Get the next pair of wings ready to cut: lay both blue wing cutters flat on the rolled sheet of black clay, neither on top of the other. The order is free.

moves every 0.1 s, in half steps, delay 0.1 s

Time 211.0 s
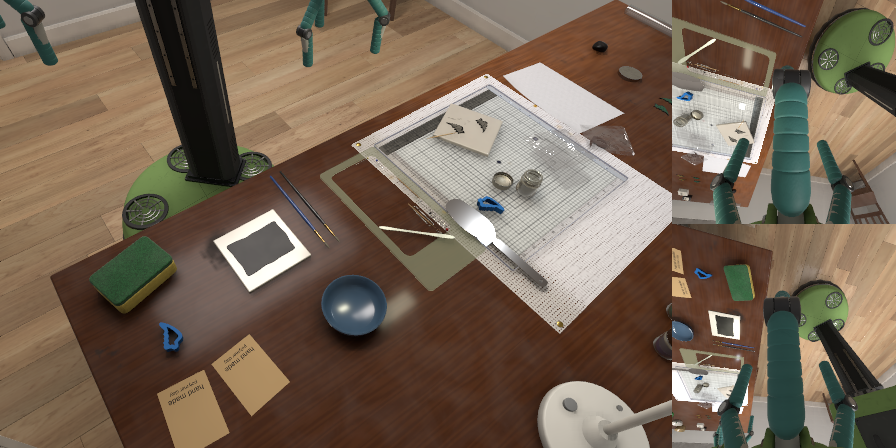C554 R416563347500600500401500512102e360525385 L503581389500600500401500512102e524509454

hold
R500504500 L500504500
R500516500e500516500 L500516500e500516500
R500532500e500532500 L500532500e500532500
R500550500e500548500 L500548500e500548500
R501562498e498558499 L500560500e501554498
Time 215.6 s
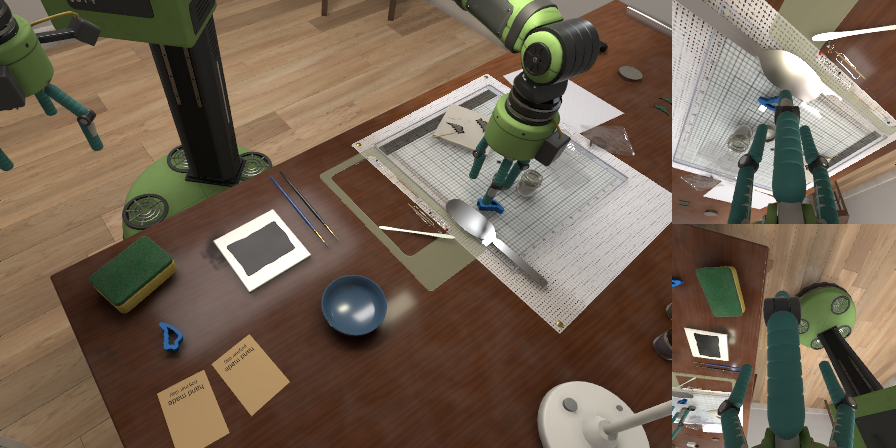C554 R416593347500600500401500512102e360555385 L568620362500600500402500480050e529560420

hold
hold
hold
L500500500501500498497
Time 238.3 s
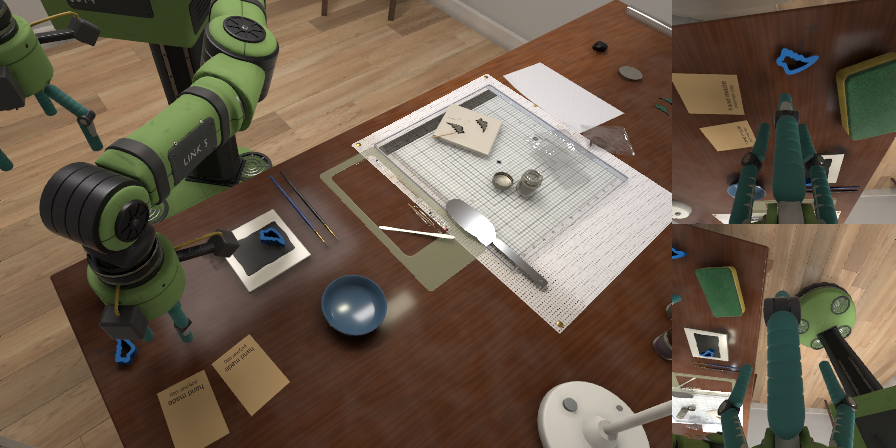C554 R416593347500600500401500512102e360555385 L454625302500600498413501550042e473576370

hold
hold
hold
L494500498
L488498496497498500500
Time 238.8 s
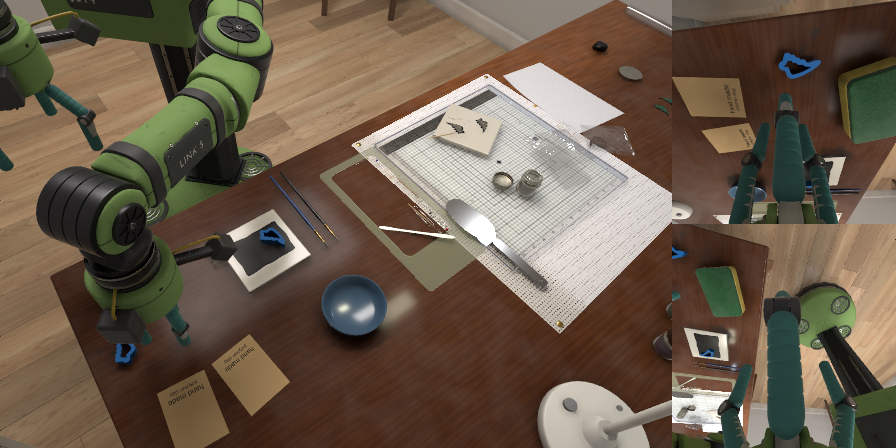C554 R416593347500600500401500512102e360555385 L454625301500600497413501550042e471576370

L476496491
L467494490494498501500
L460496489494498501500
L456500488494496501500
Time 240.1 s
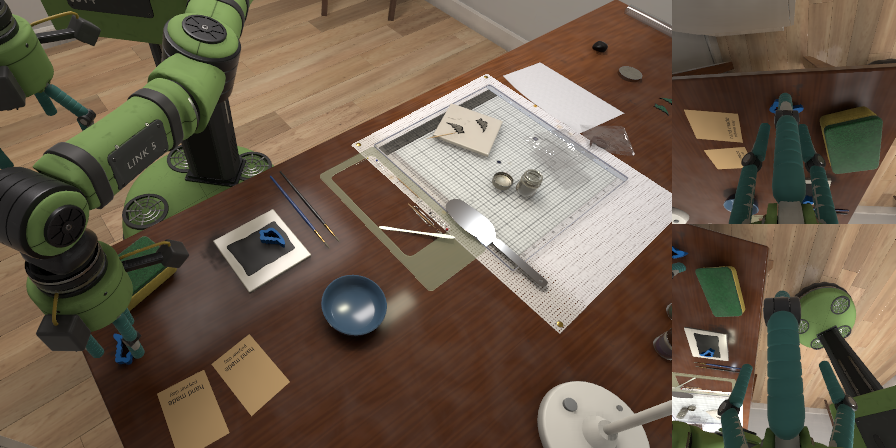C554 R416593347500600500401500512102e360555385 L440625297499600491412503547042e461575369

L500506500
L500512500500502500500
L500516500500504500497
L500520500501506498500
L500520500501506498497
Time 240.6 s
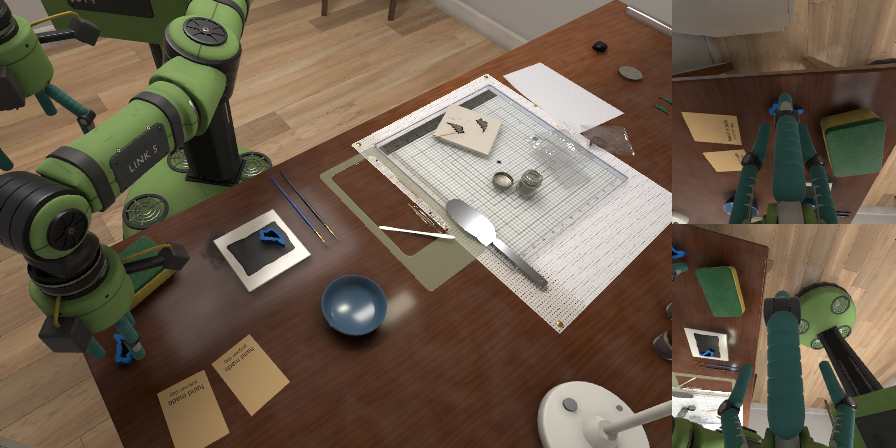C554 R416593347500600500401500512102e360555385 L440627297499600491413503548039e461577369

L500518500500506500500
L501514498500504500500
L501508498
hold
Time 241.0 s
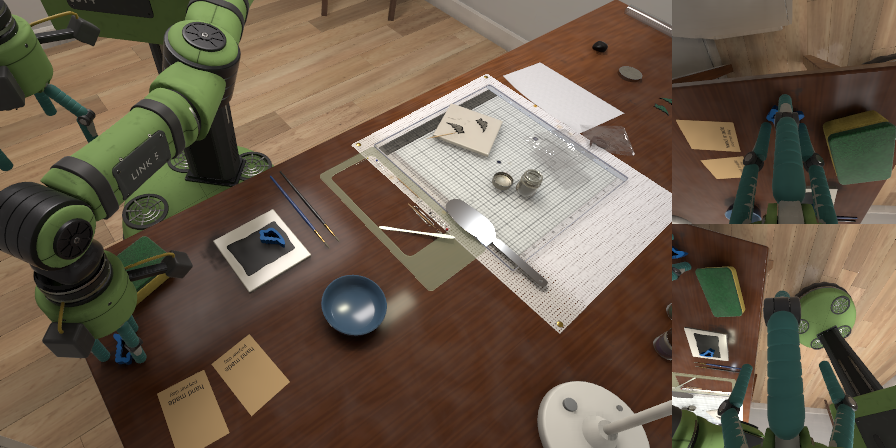C554 R416593347500600500401500512102e360555385 L440630297499600491414503551038e461578369

hold
L500500500498500499495
hold
hold
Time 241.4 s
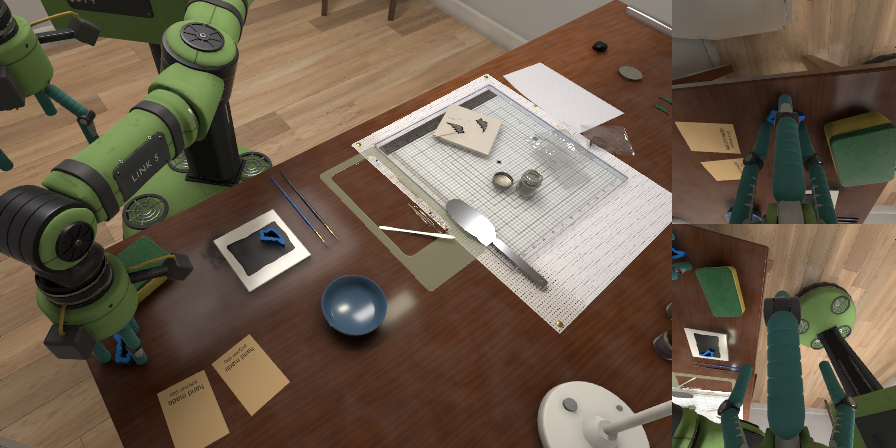C554 R416593347500600500401500512102e360555385 L440631297499600491414504551035e460578369

hold
hold
L500500500500500500493
hold
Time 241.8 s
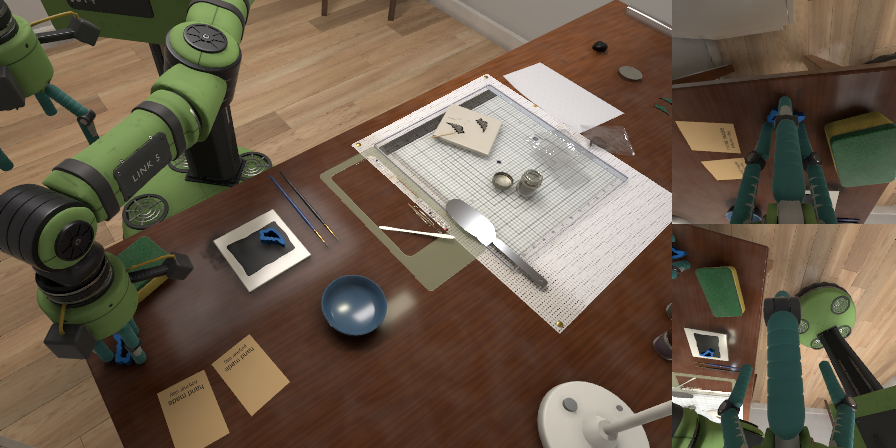C554 R416593347500600500401500512102e360555385 L440631297499600491414504551030e461578369

hold
hold
L500500500500500500493
hold
hold
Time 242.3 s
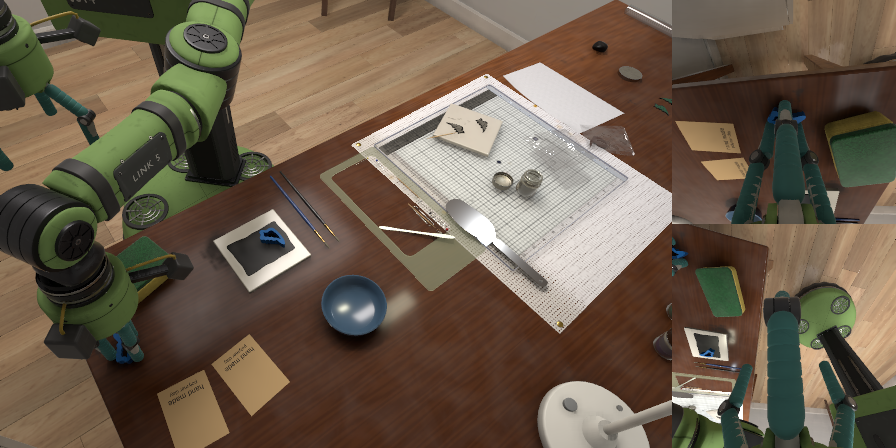C554 R416593347500600500401500512102e360555385 L440631297499600491414504551023e461578369

hold
L500500500500500500490
hold
hold
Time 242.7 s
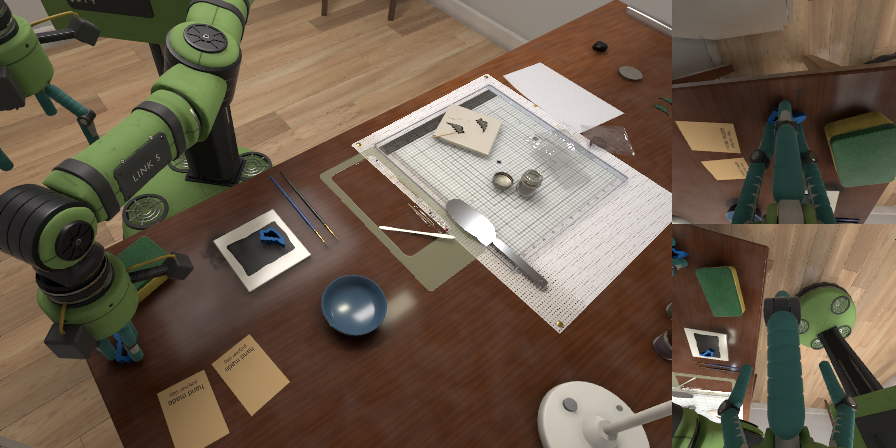C554 R416593347500600500401500512102e360555385 L440631297499600491414504551023e461578369

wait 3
L500494500
L502488501
L502478504
L505472507
L505470509e524484501
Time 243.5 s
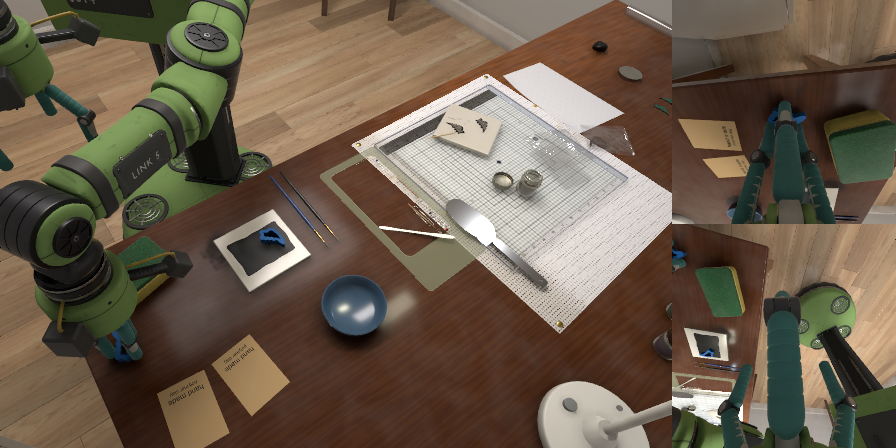C554 R416593347500600500401500512102e360555385 L440628297499600490414504551023e463577369

L508470509
L507474508
L505480504502500501500
L503488502
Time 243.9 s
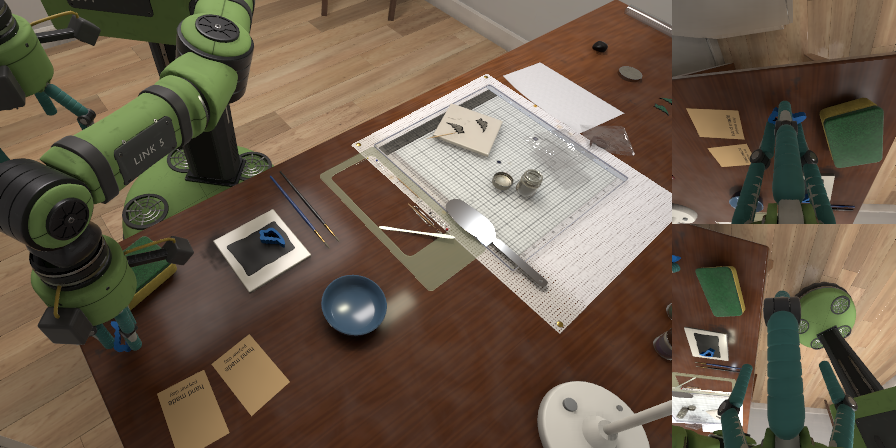C554 R416593347500600500401500512102e360555385 L442623298499600490414504551023e466575369

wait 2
L500500500
hold
L500500500
L503498505
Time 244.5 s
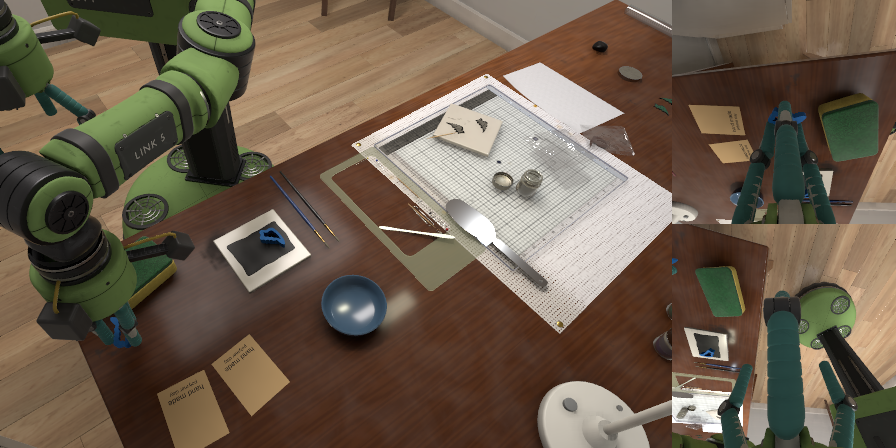C554 R416593347500600500401500512102e360555385 L442622298499600491414504551023e466574369

L512498514500498500500
L525496527500494500500
L539494541502492501500
L554490555503488500500
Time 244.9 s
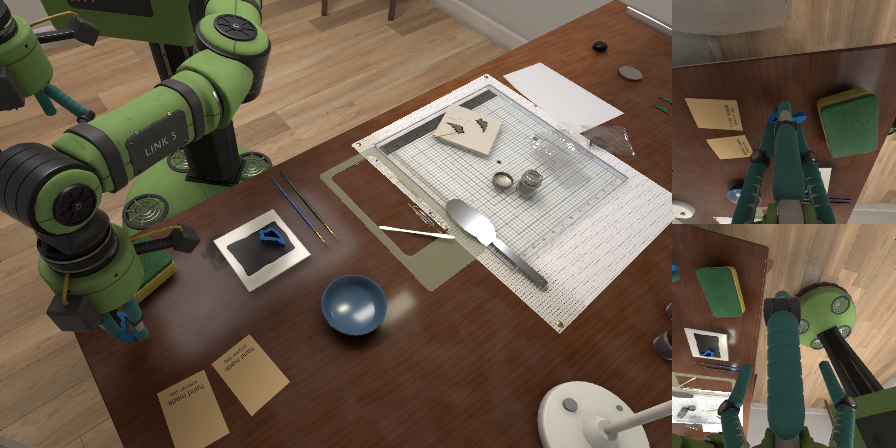C554 R416593347500600500401500512102e360555385 L445622302499600491413504549023e474576370

L564488568504486501500
L572490577504484501500e611510544
L577492580504484501500e607502548
L578496582504484501500e600502553
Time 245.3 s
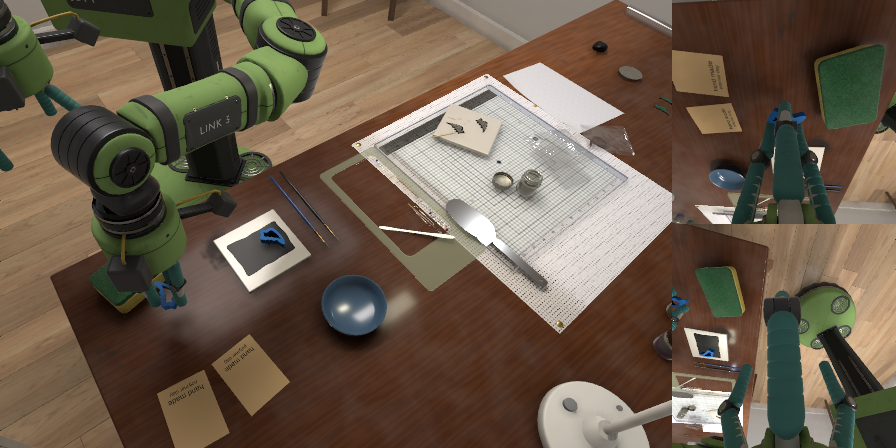C554 R416593347500600500401500512102e360555385 L455620312500600491409503542023e488578375

L574500578507482501500
L569506574507482501500
L562510567506482499500
L551512555504484501500
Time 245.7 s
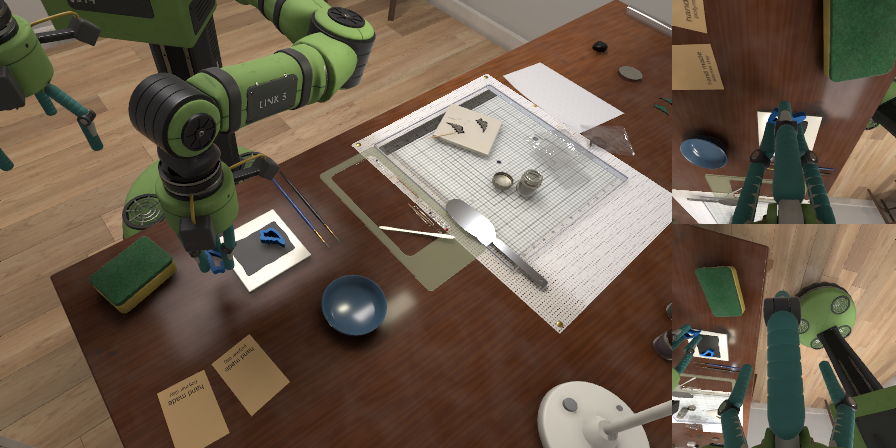C554 R416593347500600500401500512102e360555385 L467620325500600494406502533023e504579384

L541514545504484501500
L528516532504486501500
L520516523503488500500
L512516514503492500500
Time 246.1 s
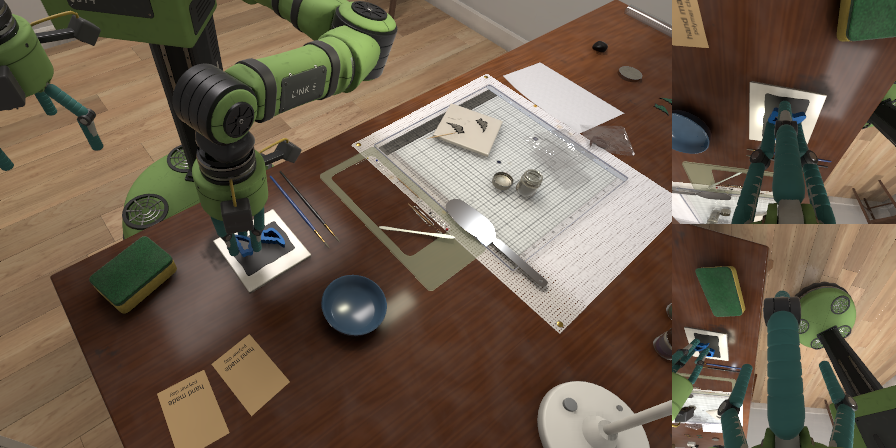C554 R416593347500600500401500512102e360555385 L475623333500600496403501523023e513580392

L507510508
L503506502500496500500
L502502501500498500500
hold
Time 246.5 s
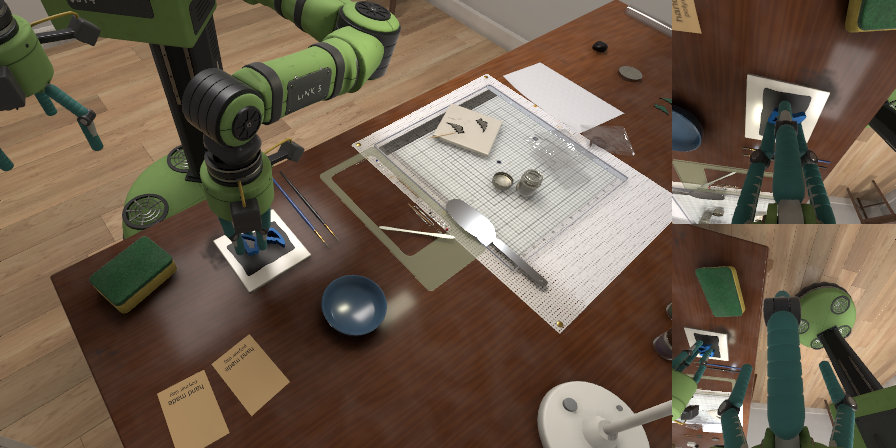C554 R416593347500600500401500512102e360555385 L475624334501600497402501521023e514581393

L500500500
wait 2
L500502500
L500506500
L500512500
L501516498
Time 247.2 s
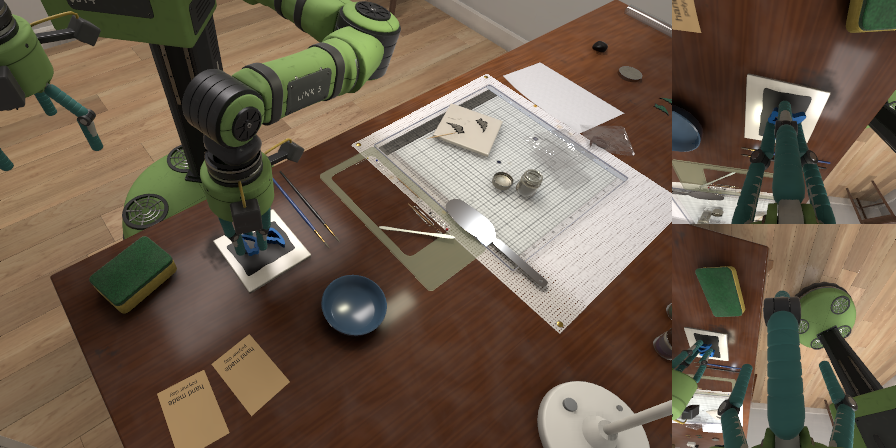C554 R416593347500600500401500512102e360555385 L475625334501600497402501521023e514581393

L501518498
L500516500
L500514500
L500510500
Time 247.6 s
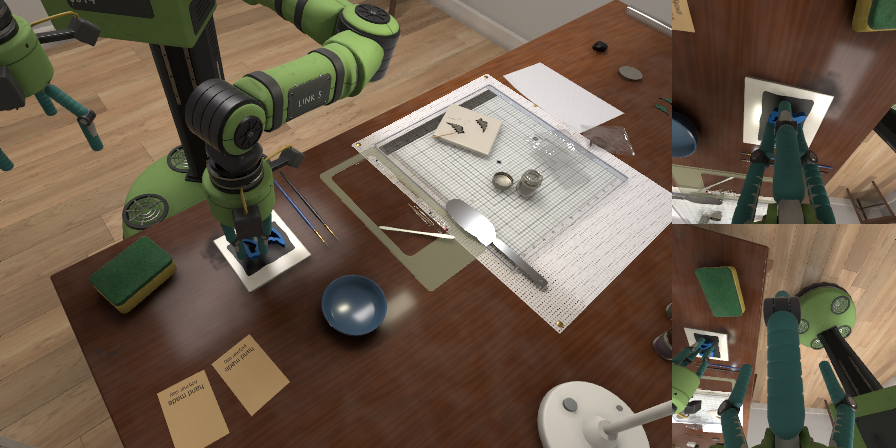C554 R416593347500600500401500512102e360555385 L476628334501600497402501521023e514582393

hold
hold
L500502500500500500515
hold
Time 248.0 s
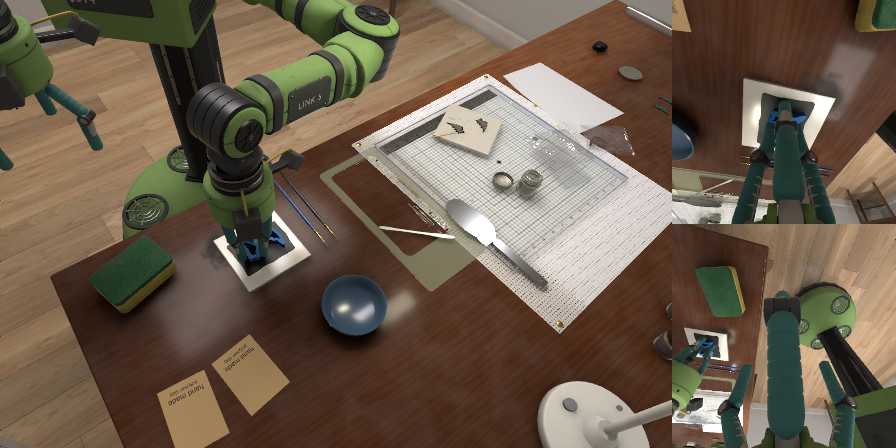C554 R416593348500600500401500512102e360555385 L476628334501600496402501521023e514582393

L500502500500500500509
hold
hold
hold
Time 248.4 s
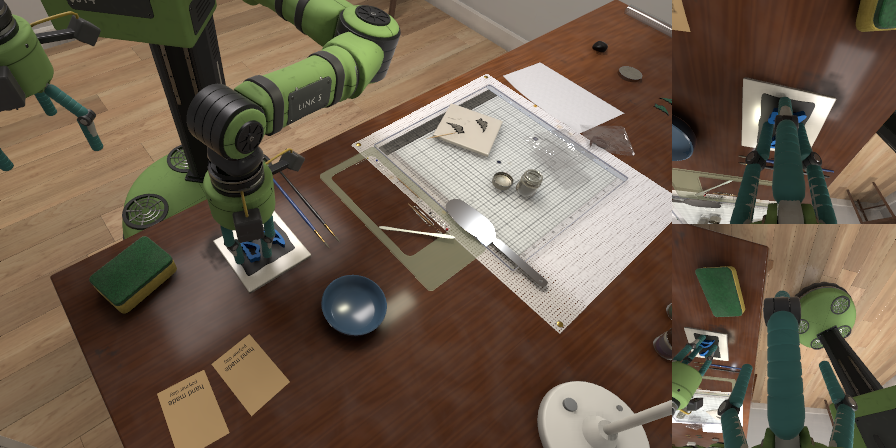C554 R416593347500600500401500512102e360555385 L476629334501600497402501521033e514582393

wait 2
L500496500
L500486500
L500474500500500500504
L500460500
L500454500500500500514
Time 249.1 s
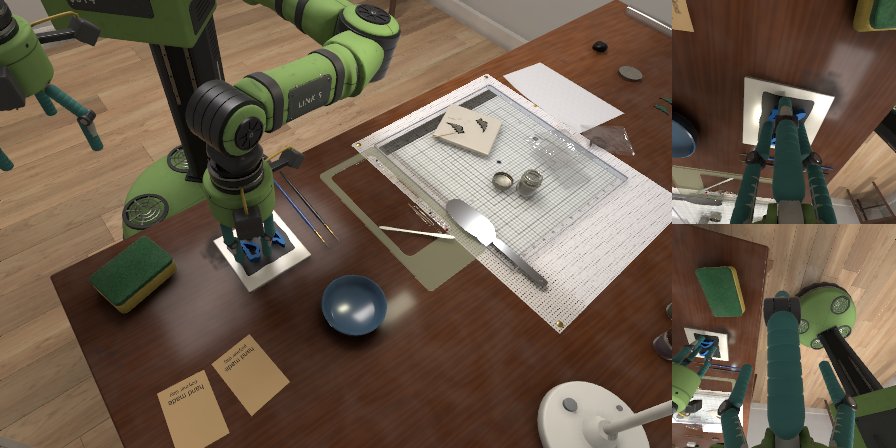C554 R416593347500600500401500512102e360555385 L476627334501600497402501521033e514582393

L501456506
L505464514500500500514
L509466525
L511466534500500500517
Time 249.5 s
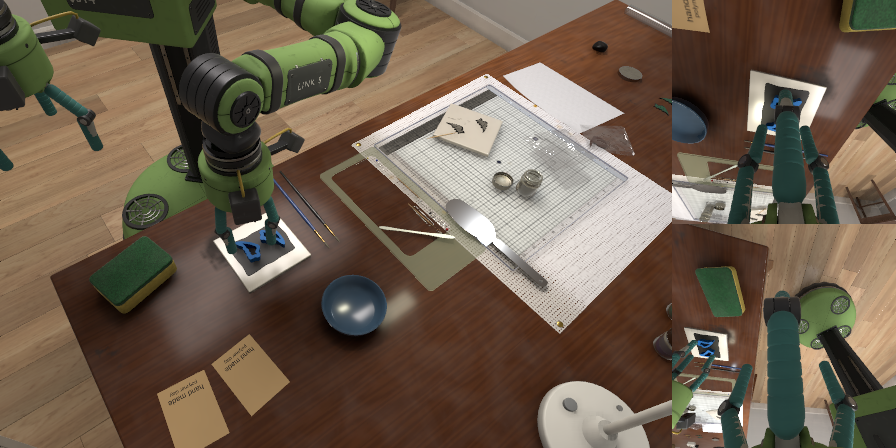C554 R416593347500600500401500512102e360555385 L476619335501600496402501521061e515579394

L511464547
L511462557500500500518
L514464570
L516466576500500500514
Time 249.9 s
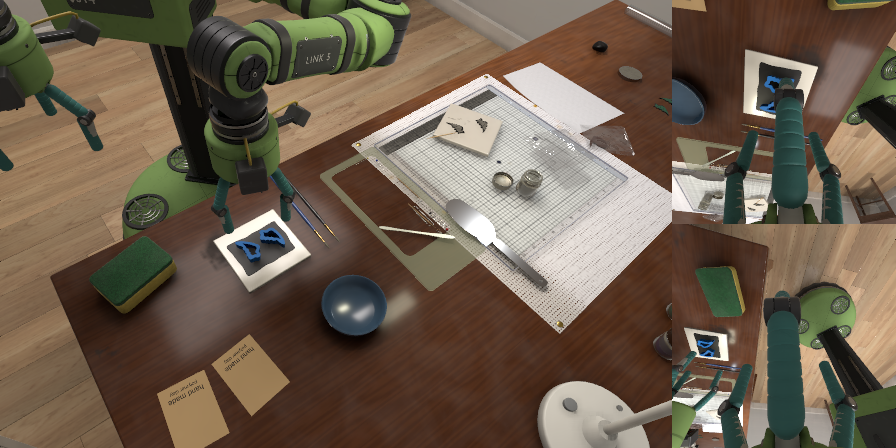C554 R416593347500600500401500512102e360555385 L478614342501600496402502521085e518577397

L518472578
L516478574503500500505
L512484560
L508490545
